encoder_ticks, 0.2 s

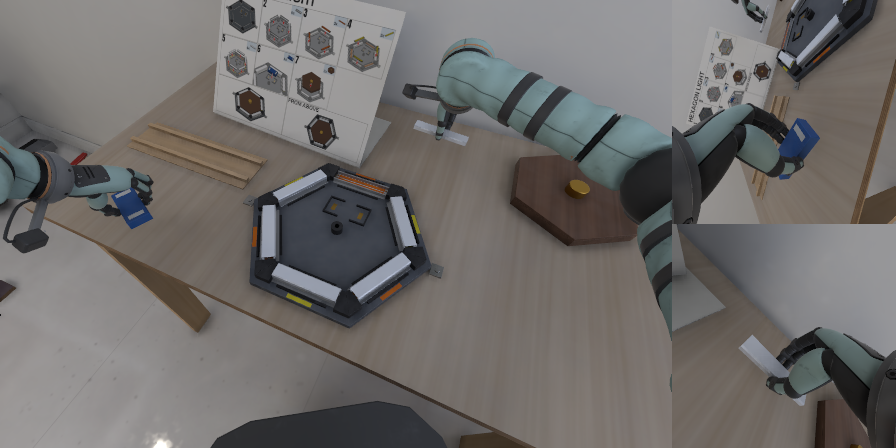R joints 71 54 -56 76 72 -94 102, 659 -318 80, 1 -1 -100, 82 -58 2, 21, tips 13 23 104, 18 56 105, 4 56 105. L joints 36 63 -18 112 92 -79 -1, 518 274 89, 25 16 -96, -54 84 0, 31, tips 12 -17 104, 18 -61 105, 3 -62 105. Torso joints 231. Base. Head -8 46. Camera 145 -11 496, 58 -10 -81, -14 -99 2
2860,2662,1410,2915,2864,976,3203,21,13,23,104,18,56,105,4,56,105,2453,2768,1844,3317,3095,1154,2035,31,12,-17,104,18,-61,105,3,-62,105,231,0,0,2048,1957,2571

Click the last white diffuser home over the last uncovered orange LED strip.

2845,2691,1410,3041,2907,887,3313,6,13,28,103,17,53,105,4,55,105,2453,2768,1843,3317,3094,1153,2036,16,14,-31,101,18,-51,103,3,-57,104,231,0,0,2048,1957,2571
